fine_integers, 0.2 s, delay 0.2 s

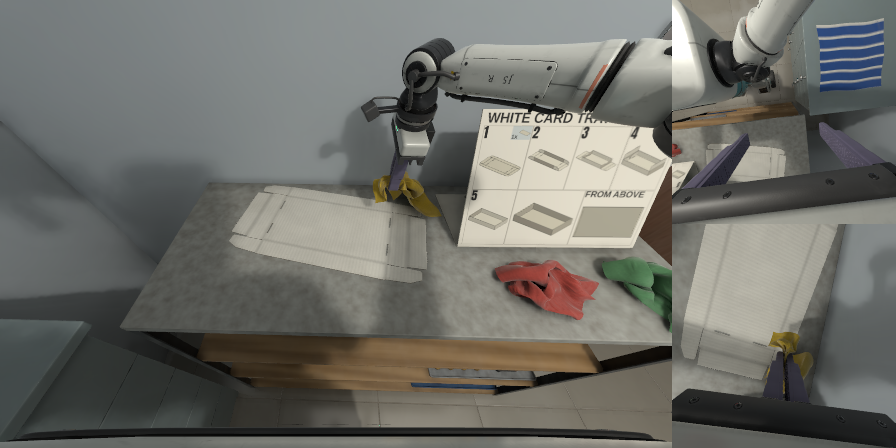R 602 -143 992, 15 0 -99, 99 -3 15, 4. L 217 303 1342, 0 0 -100, 0 100 0, 128. Base. Head 0 49. Camera 148 0 1354, 66 0 -75, 0 -100 0
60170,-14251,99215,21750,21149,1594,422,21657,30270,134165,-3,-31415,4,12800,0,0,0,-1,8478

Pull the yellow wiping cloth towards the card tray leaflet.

63345,-15651,100112,21172,20585,2575,0,21678,30273,134156,1,-31418,8,12800,-23,-9,2,29,8466
